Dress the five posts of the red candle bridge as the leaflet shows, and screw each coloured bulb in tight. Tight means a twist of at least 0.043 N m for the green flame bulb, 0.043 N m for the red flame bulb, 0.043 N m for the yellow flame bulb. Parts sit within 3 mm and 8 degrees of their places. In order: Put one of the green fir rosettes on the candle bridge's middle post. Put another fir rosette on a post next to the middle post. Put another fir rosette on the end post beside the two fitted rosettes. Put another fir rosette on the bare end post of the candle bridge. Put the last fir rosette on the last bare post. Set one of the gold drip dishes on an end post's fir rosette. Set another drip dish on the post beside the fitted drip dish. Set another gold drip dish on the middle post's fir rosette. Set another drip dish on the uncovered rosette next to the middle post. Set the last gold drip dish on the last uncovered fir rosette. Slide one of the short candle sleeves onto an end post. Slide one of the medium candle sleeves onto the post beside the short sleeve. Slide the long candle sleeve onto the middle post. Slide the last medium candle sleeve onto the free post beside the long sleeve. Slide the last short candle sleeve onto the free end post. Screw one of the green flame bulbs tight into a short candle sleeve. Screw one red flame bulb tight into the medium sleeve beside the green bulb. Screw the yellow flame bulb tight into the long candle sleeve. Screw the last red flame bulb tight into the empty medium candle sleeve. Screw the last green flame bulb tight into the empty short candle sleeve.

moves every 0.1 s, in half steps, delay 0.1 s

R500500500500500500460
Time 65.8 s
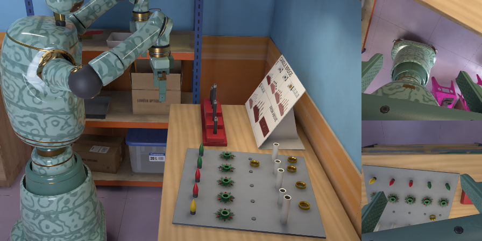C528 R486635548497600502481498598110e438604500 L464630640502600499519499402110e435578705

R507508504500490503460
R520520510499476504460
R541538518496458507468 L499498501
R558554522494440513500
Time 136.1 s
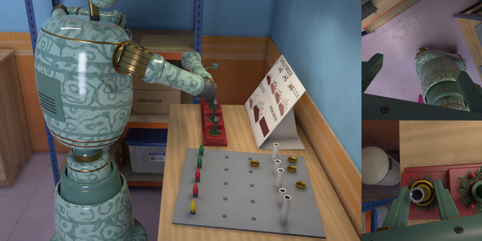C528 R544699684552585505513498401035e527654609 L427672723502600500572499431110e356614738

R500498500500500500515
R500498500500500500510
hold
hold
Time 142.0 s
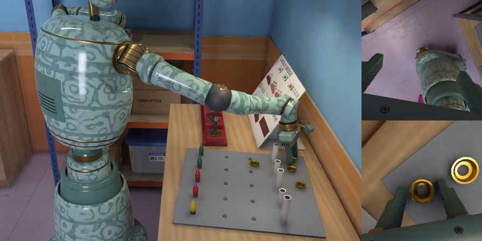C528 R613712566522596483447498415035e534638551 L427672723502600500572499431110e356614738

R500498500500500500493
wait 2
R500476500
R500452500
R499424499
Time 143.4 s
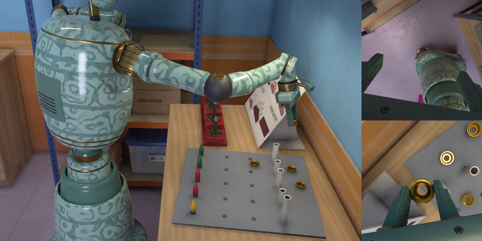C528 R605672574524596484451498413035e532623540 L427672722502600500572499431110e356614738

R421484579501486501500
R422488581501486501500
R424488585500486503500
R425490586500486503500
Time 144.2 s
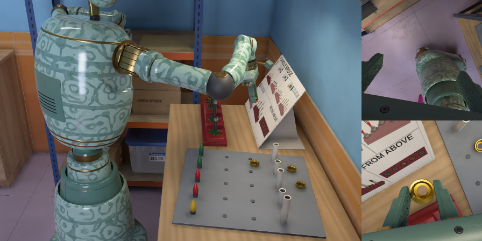C528 R574667610526596489469498405035e537626549 L427672722502600500572499431110e356614737

R433498593500486500500
R436498596500486500500
R439498595500486500500
R440498597501486501500
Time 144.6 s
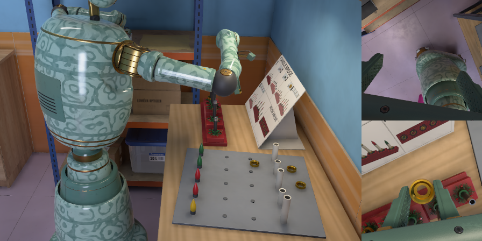C528 R561666630527596492480498402035e541628566 L427672723502600500572499431110e356614737

R443500597501486501500
R446504596500486500500
R448510593500486500500
R455514580503488500500
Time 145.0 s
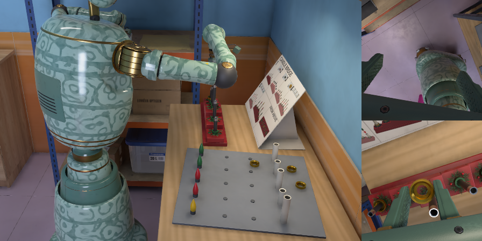C528 R549667651528596494490497401035e542629586 L427672723502600500572499431110e356614737

R464518564503490500500
R477522541e488526540
R488522522
R495514509500498500500
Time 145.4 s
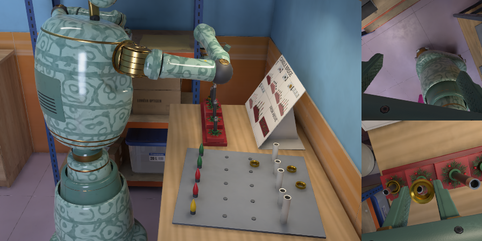C528 R543671663528596496496497400035e539633595 L427672723502600500572499431110e356614738

hold
R499500499
hold
R499502499
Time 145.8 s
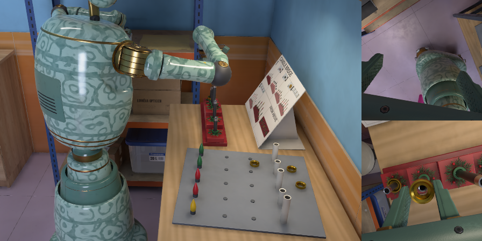C528 R542673664528596496496497400035e539634595 L427672723502600500572499431110e356614737

R500514500
R500528500
R500546500
R500562497
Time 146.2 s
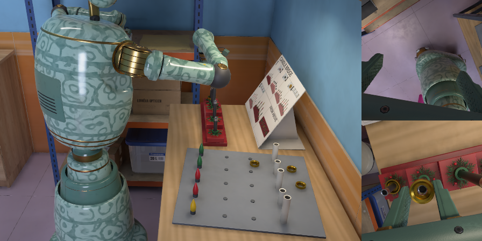C528 R543679664528596496496497400035e538638595 L427672723502600500572499431110e356614737

R499572499
R499570499
R499556499501500499500
R499536499
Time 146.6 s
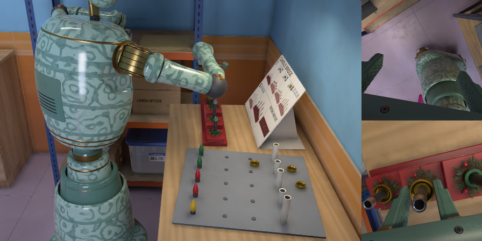C528 R542693664528596496496497400035e535647594 L427672723502600500572499431110e356614737

R499518499
hold
hold
R499500499500500500514
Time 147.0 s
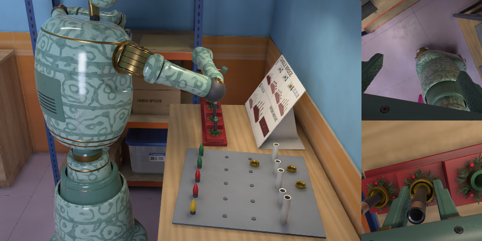C528 R542695664529596497496498400035e535649593 L427672723502600500572499431110e356614737

R499500499500500500510
hold
R500498500
hold
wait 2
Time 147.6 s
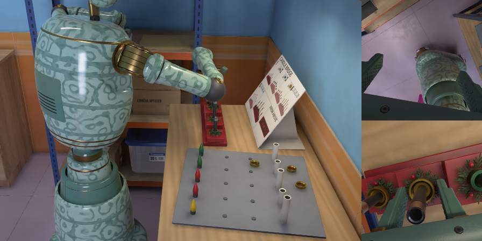C528 R542695664528596497496498400045e535649593 L427672723502600500572499431110e356614737

R500476500
R499450501e509478505
R500422500
R500402497
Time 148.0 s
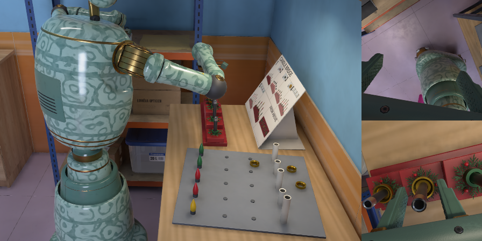C528 R542686664529596497496498400045e536644594 L427672723502600500572499431110e356614738

R501390499
R503388497
R512396478499506501500
R523412453499510499500
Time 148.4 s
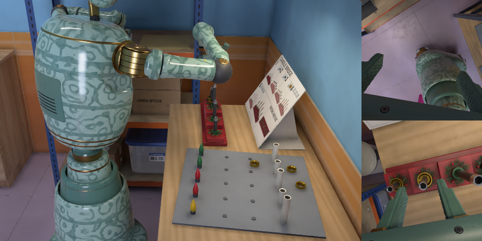C528 R543666664529596497496498400045e540631595 L427672723502600500572499431110e356614737

R539446427500516497500
R549480407498520496500
R553508399498522496500
R553522399498522496508
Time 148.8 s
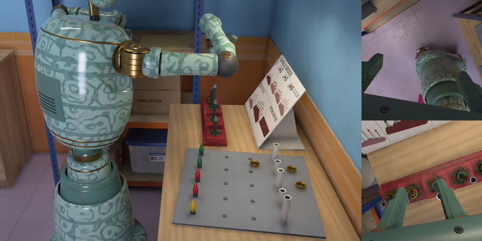C528 R552657645531595493482498402045e543620578 L427672723502600500572499431110e356614737

R553528399497522495500
R553530402497522495500
R553530402497522495500
R551530401497522495500
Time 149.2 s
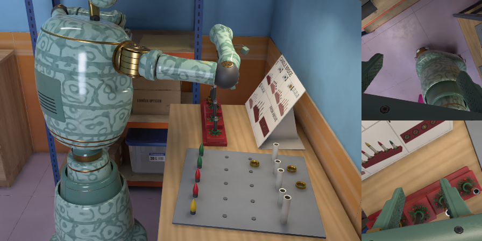C528 R563664624532594486466498406053e540623559 L427672723502600500572498431110e356614737

R551528401497522495500
R551528401498522493500
R550530402497522495500
R548530401498522496500
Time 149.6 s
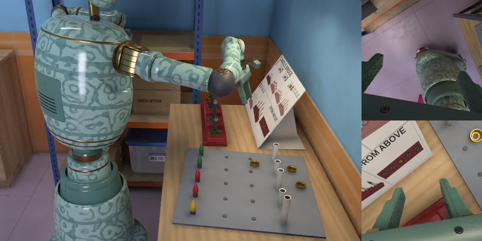C528 R574670602533592479452498413053e535622544 L427672723502600500572498431110e356614737

R550530400498522496500
R550530400497520495500
R550528402497520495500
R547530403497522495500
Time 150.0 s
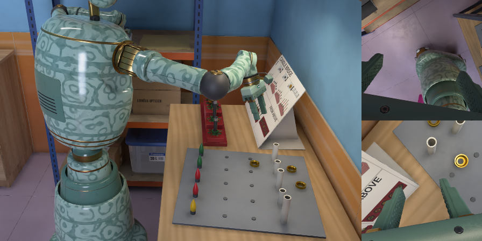C528 R585677581532591473439498421053e529619534 L427672723502600500572499431110e356614737

R547530403496522496500
R547528403496520496500
R547528403497520495500
R546530404497522495500
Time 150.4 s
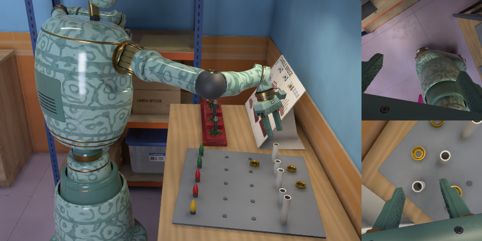C528 R594683560530589465427498432053e526618530 L427672723502600500572499431110e356614737

R546530404496522496500
R547530405496522496500
R546534407496520496500
R542538409496520496500
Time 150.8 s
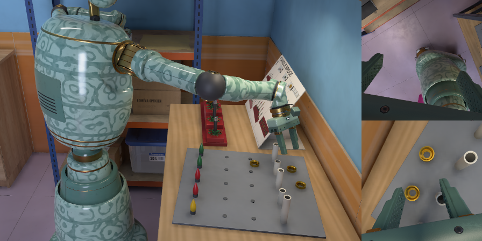C528 R604690539526587458417498444053e527620531 L427672723502600500572499431110e356614737

R535538422496516496500
R529538440497512497500
R519534464499508499500
R509528481499506499500
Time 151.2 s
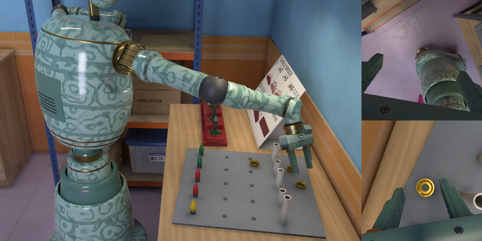C528 R610698525523586454412498453053e530625536 L427672722502600500572499431110e356614737

R504516493
hold
hold
hold
hold
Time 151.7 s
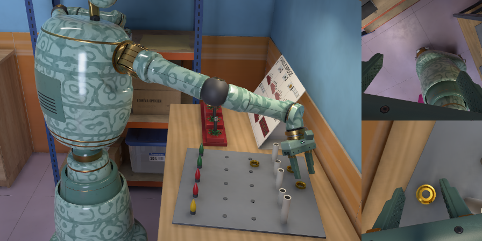C528 R611700524522585453411498454053e530627538 L427672723502600500572499431110e356614737

hold
hold
R499498501
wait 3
R497516500
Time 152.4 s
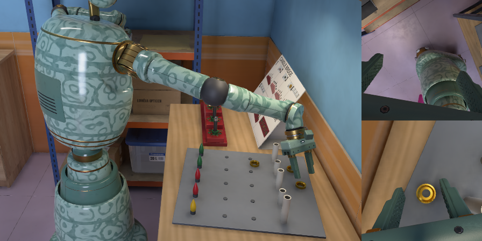C528 R611700525522585453411498454053e530627537 L427672723502600500572499431110e356614738

R495532503
R496542504e506510514
R497542503e507512517
R500532503501500499500
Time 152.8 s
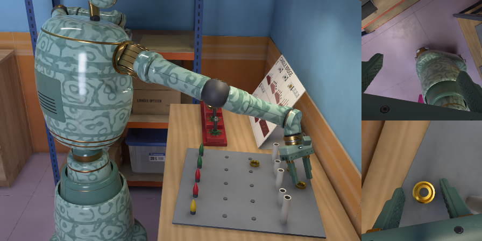C528 R610708525522585453411498454053e532629540 L427672723502600500572499431110e356614738

R497522500
R499512499
hold
hold
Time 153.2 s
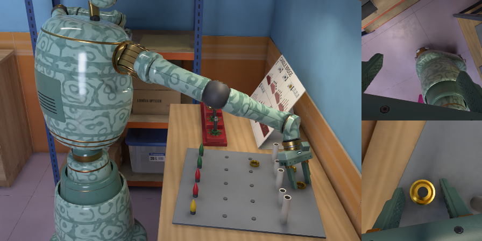C528 R610711525523585453411498454053e532631541 L427672723502600500572499431110e356614738

hold
R500498500500500500478
hold
hold
hold
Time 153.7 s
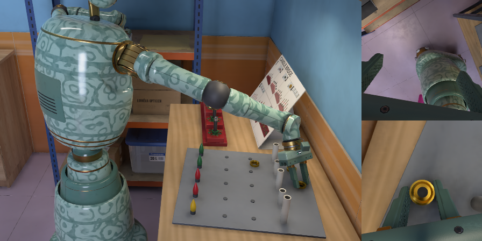C528 R610711526523585453411498454035e532631541 L427672723502600500572499431110e356614738

R500498500500500500493
R500498500500500500504
hold
R497500500
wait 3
R500478500
